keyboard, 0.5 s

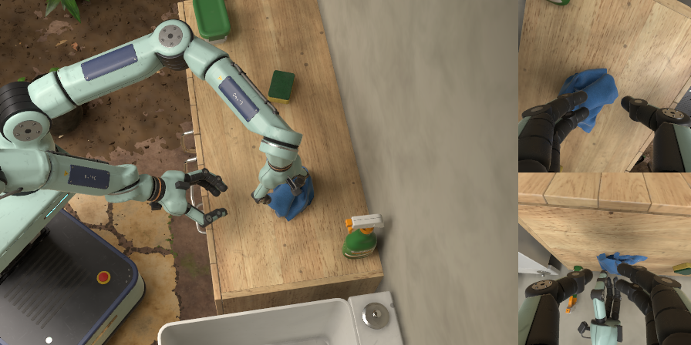R -89 1557 688, 77 63 12, -16 0 99, 39, tips 0 -31 177, 15 30 178, -15 30 178. L 70 1587 731, 3 100 3, -82 4 -57, 55, tips 0 40 176, 15 -38 178, -15 -38 178. Camera 2509, 1 90 44, 100 -1 0

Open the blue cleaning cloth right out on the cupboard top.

R> x1 L> a3 f26 s10 q18 l2
